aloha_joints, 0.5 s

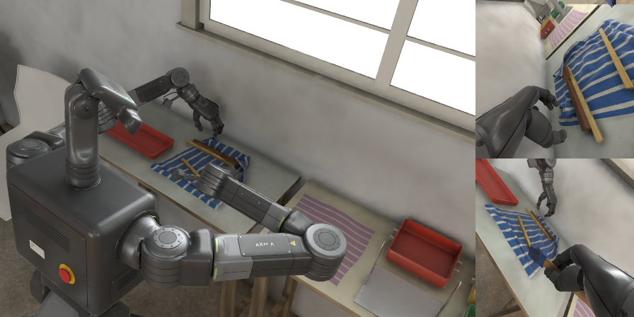R joints 93 50 -83 142 44 -80 71, 420 -101 873, 18 3 -98, 91 38 17, 0, tips 31 49 120, 25 59 127, 7 44 122, -10 43 56, -22 42 51. L joints 84 24 -56 48 94 -74 -69, 686 160 829, 17 -4 -98, -16 99 -6, 50, tips 15 -15 125, 24 -79 125, 6 -79 125, -10 -40 66, -22 -39 59. Torso joints 179. Base. Camera -319 -608 1757, 65 41 -64, 58 -81 7
[1.466, 0.422, -0.973, 0.836, 1.636, -1.293, -1.205, 0.52, 0.015, -0.015, 0.125, 0.024, -0.079, 0.125, 0.006, -0.079, 0.125, -0.010, -0.040, 0.066, -0.022, -0.039, 0.059, 1.628, 0.870, -1.453, 2.480, 0.764, -1.400, 1.242, 0.00, 0.031, 0.049, 0.120, 0.025, 0.059, 0.127, 0.007, 0.044, 0.122, -0.010, 0.043, 0.056, -0.022, 0.042, 0.051, 0.179, 0.000, 0.000, 0.000]

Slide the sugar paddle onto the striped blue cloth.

[1.438, 0.518, -0.996, 1.134, 1.526, -1.203, -0.767, 0.52, 0.015, -0.014, 0.125, 0.024, -0.079, 0.125, 0.006, -0.080, 0.125, -0.010, -0.040, 0.066, -0.021, -0.039, 0.058, 1.628, 0.870, -1.453, 2.479, 0.764, -1.400, 1.242, 0.00, 0.020, 0.077, 0.103, 0.019, 0.033, 0.115, 0.005, 0.039, 0.118, -0.010, 0.043, 0.057, -0.021, 0.041, 0.051, 0.179, 0.000, 0.000, 0.000]
